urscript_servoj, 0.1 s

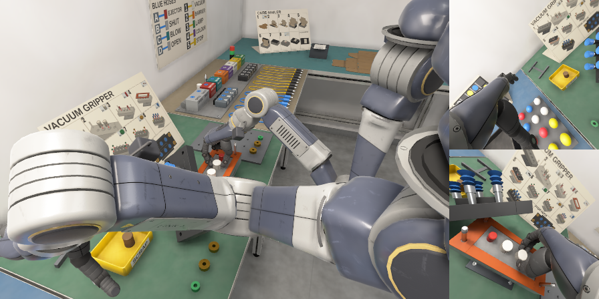R joints -48 17 58 111 -4 -84 -18, 474 -199 900, 0 0 -100, 100 6 0, 19, tips 15 31 124, 24 65 125, 7 64 125, -10 40 60, -21 40 55. L joints -24 59 55 113 -27 -116 -55, 472 276 1063, 0 0 -100, -99 14 0, 96, tips 15 37 106, 21 -130 107, 4 -131 108, -13 -131 105, -31 -125 83. Torso joints 615. Base. Camera 194 401 1411, 32 -75 -57, -92 -40 0
servoj([-0.8453, 0.2972, 1.0190, 1.9386, -0.0772, -1.4640, -0.3160]) # right
rq_move(205) # right
set_thumb([0.015, 0.031, 0.124]) # right
set_index([0.024, 0.065, 0.125]) # right
set_middle([0.007, 0.064, 0.125]) # right
set_ring([-0.010, 0.040, 0.060]) # right
set_little([-0.021, 0.040, 0.055]) # right
servoj([-0.4250, 1.0221, 0.9640, 1.9761, -0.4630, -2.0165, -0.9638]) # left
rq_move(0) # left
set_thumb([0.015, 0.037, 0.106]) # left
set_index([0.021, -0.130, 0.107]) # left
set_middle([0.004, -0.131, 0.108]) # left
set_ring([-0.013, -0.131, 0.105]) # left
set_little([-0.031, -0.125, 0.083]) # left
set_torso([0.615])
set_base([0.000, 0.000, 0.0000])

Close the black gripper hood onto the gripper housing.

servoj([-0.8506, 0.2951, 1.0168, 1.9368, -0.0794, -1.4607, -0.3092]) # right
rq_move(245) # right
set_thumb([0.016, 0.044, 0.120]) # right
set_index([0.023, 0.058, 0.124]) # right
set_middle([0.006, 0.057, 0.122]) # right
set_ring([-0.010, 0.041, 0.057]) # right
set_little([-0.021, 0.040, 0.054]) # right
set_thumb([0.015, 0.036, 0.107]) # left
set_index([0.021, -0.129, 0.107]) # left
set_middle([0.004, -0.130, 0.109]) # left
set_little([-0.031, -0.125, 0.084]) # left
set_base([0.000, 0.000, 0.0002])
